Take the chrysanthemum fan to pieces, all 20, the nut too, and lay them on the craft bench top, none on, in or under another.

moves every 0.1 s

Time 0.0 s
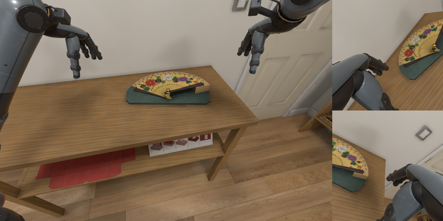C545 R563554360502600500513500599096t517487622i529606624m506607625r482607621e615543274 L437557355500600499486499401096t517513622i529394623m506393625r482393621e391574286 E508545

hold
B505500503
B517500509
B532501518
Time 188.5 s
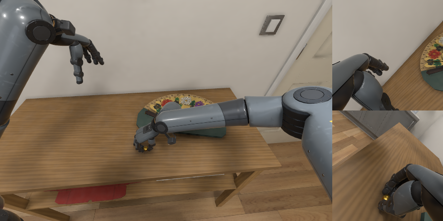C545 R478643331500600502400500491013t521535624i525565625m506565625r487540567e574555303 L437562355500600499486499401096t517513622i529394623m506393625r482393621e390576284 E508545

Rt500495500i500503500m500503500
Rt498485499i501509500m500509499
Rt497482499m500510499
R501501500t496483499i500504500m500508499
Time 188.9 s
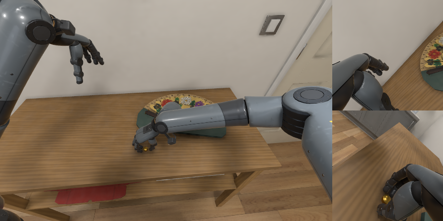C545 R478643331500600502400500491031t519525623i526573625m506573625r487540567e574555302 L437562355500600499486499401096t517513622i529394623m506393625r482393621e390576284 E508545

R501500500t496489499m500501500
R500497500t498499500i500498500m500496500
R500492500t500510500i500497500m500497500
R501485500t502524496i499491498m500493498r500500497
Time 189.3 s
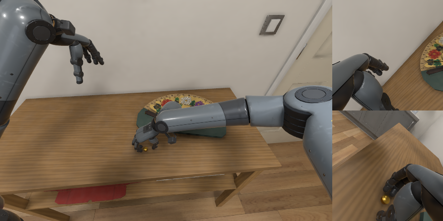C545 R478641331500600502400500491037t516519623i526572625m506572624r487540567e574554302 L437562355500600499486499401096t517513622i529394623m506393625r482393621e390576284 E508545

R503479502500499500500t501500500i500499500m500501500r500500499
R508475506t500496501i500502500m500500501r500500501
R514474510500498500500
R519475514500497500500
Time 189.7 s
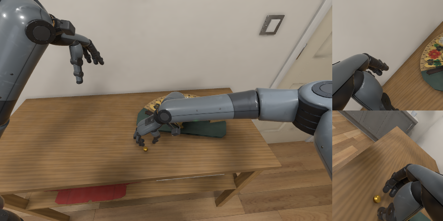C545 R482631333500600502401500489032t517523623i526571624m506572625r487540566e579550301 L437562355500600499486499401096t517513622i529394623m506393625r482393621e390576284 E508545

R524477518500497500500e513493495
R526478519499497500500 L500500500
R527477520500497500500
R528478520500497499500
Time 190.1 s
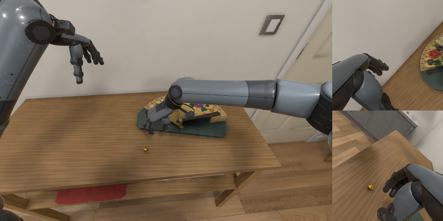C545 R493621341499600502401500485033t517522623i526571624m506571625r487540567e585548299 L437562355500600499486499401096t517513622i529394623m506393625r482393621e390576284 E508545

R529478522500497499500
R529482522499496500500
R528487523499496500500e501499499
R527493523500497500500
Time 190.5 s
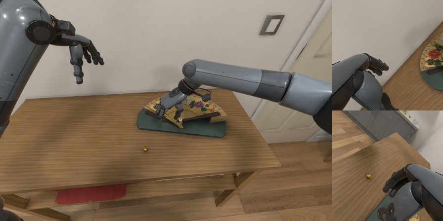C545 R505614351499600502402500479033t517522623i526571624m506571625r487540567e587549298 L437563355500600499486499401096t517513622i529394623m506393625r482393621e390577283 E508545

R526496522500497500500
R523499519500496499500
R519499517500497499500
R513501511
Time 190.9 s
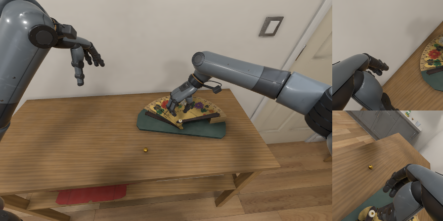C545 R515614360499600502403500474033t517522623i526571624m506571625r487540567e585551298 L437564355500600499486499401096t517513622i529394623m506393625r482393621e390577283 E508545

R507500506500499500500
hold
hold
R500500500
hold
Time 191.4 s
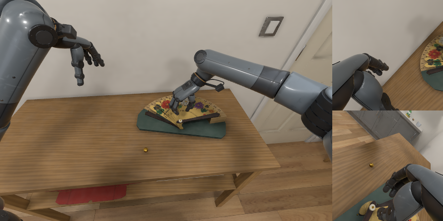C545 R517614362499600502404500473033t517522623i526571624m506571625r487540567e585552299 L437563355500600499486499401096t517513622i529394623m506393625r482393621e390577283 E508545

hold
Rt500495501i501507502m500494497
Rt500483502i502518503m500480483
Rt500472500i503526500m500475467
Rt500471497i502525497m500482459
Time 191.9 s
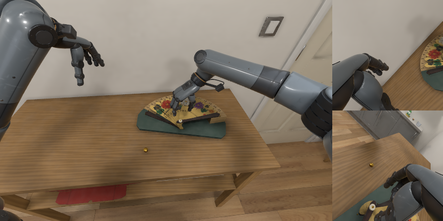C545 R517614362499600502404500474047t517506625i527589627m506551606r487540567e585552299 L437563355500600499486499401096t517513622i529394623m506393625r482393621e390577283 E508545

Rm500493470
Ri501508498m500498487
Rm500500494
Rm500500497
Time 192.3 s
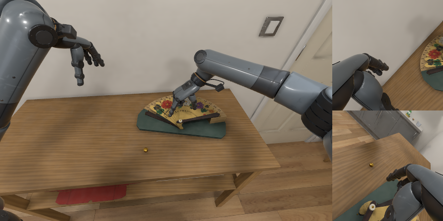C545 R517614362499600502404500474071t517488622i529605624m506544577r487540567e585552299 L437564355500600499486499401096t517513622i529394623m506393625r482393621e390577283 E508545

hold
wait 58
Rt500502501i500498501
R500501500t500513502i499489502
R500502500t500517499i498484500
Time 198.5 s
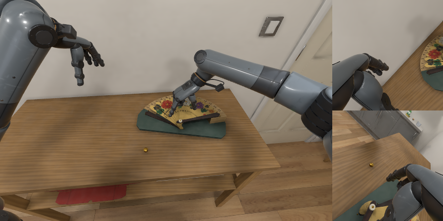C545 R517614362499600502404500474066t517491623i529602625m506544575r487540567e585552299 L437564355500600499486499401096t517513622i529394623m506393625r482393621e390577283 E508545

R500504500t500515497i499487499
R499507501t500511490i499490492
R499509501t500512486i499489486
R499509500t500511488i499489486
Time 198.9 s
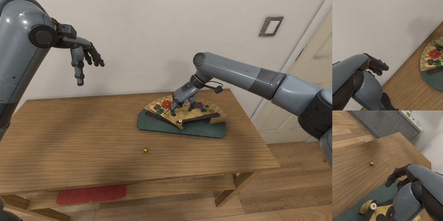C545 R517617362499600502404500474036t517511614i527582617m506544575r487540567e584553299 L437564355500600499486499401096t517513622i529394623m506393625r482393621e390577283 E508545

R499510500t500510494i499490492
R499510500t500510498i499490497
R499510500t500505500i499495500
R499510500i499495500
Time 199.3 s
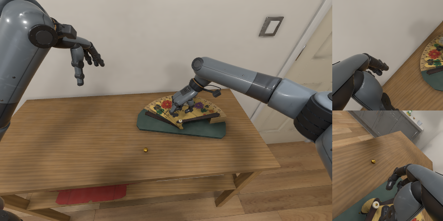C545 R516621362499600502404500473018t517523608i526570609m506544575r487540567e583556299 L437563355500600499486499401096t517513622i529394623m506393625r482393621e390577283 E508545

R499510500
R499509500t501501500
R500508501t500502500
R500507501t500499499i500498499
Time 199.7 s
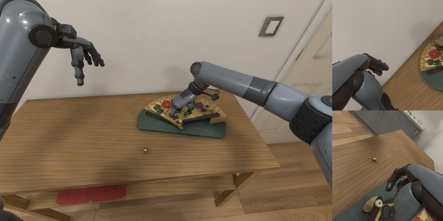C545 R516625362499600502404500474015t517524608i526567609m506544575r487540567e582558300 L437564355500600499486499401096t517513622i529394623m506393625r482393621e390577283 E508545

R500505500t500502499i500496499m500500498r500500498
R500503500t500500499i500499500m500499500r500499500
Rt500503500i500499500m500500499r500500499
Rt500501501i500502501m500500501r500500501
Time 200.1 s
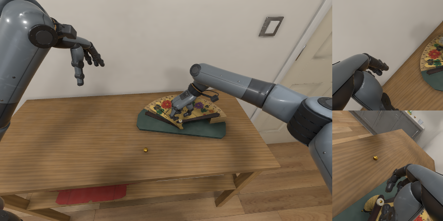C545 R516627362499600502404500474012t517526607i526565608m506544574r487540566e581559300 L437564355500600499486499401096t517513622i529394623m506393625r482393621e390577283 E508545

hold
hold
R500502500i500501500
R500505500
R500509499
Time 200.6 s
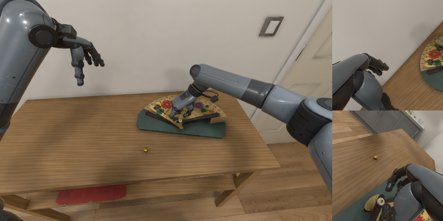C545 R516628362499600502404500474013t517526608i526567609m506544575r487540567e581560300 L437563355500600499486499401096t517513622i529394623m506393625r482393621e390577283 E508545

R499511499e498502501
R499510499
R500508500
R500505500
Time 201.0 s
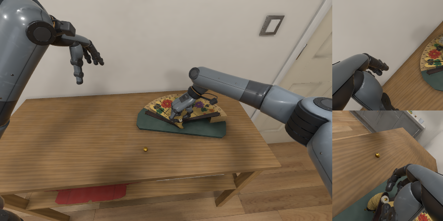C545 R516631362500600502404500474013t517526608i526567609m506544575r487540567e580560300 L437562355500600499486499401096t517513622i529394623m506393625r482393621e390576284 E508545

R500503500
R501502500
hold
hold
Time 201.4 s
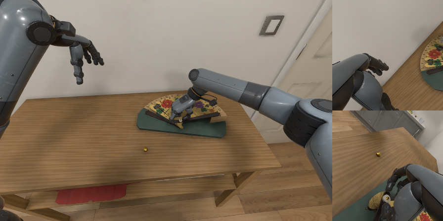C545 R516632362499600502404500473013t517526608i526567609m506544575r487540567e580560300 L437562355500600499486499401096t517513622i529394623m506393625r482393621e390576284 E508545

hold
hold
hold
hold
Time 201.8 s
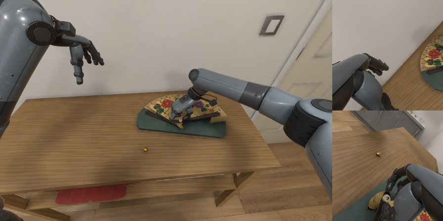C545 R516632362499600502404500474013t517526608i526567609m506544575r487540567e580560300 L437562355500600499486499401096t517513622i529394623m506393625r482393621e390576284 E508545

hold
hold
Rt500504500i500497500
Rt500505500i500495500
Ri500495500
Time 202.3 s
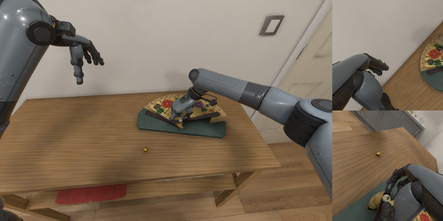C545 R516632362500600502404500474008t517530608i525563609m506544575r487540567e580560300 L437562355500600499486499401096t517513622i529394623m506393625r482393621e390576284 E508545

Ri500495500
Ri500495500
Rt500501500i500495500
Rt500502500i500495500
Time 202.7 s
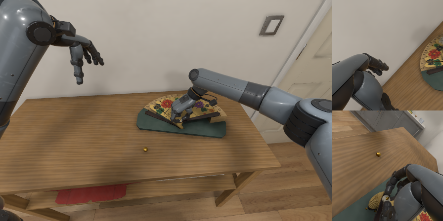C545 R516632362499600502404500474003t517531608i525558609m506544575r487540567e580560300 L437562355500600499486499401096t517513622i529394623m506393625r482393621e390576284 E508545

Rt500500499i500499499
Rt501502498i500497498m500500497r500500497
R500500500
Rt501504498i500495498m500500497r500500497
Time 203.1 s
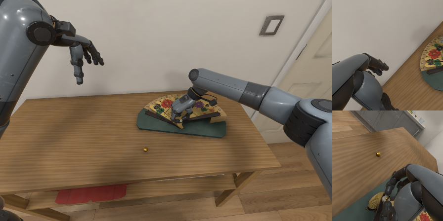C545 R516632362499600502404500474003t518531607i525557609m506544572r487540564e580560300 L437562355500600499486499401096t517513622i529394623m506393625r482393621e390576284 E508545

Rt500504499m500500497r500500497
R500498500m500500497r500500497
R500497500m500500497r500500497
R500495500m500500497r500500497
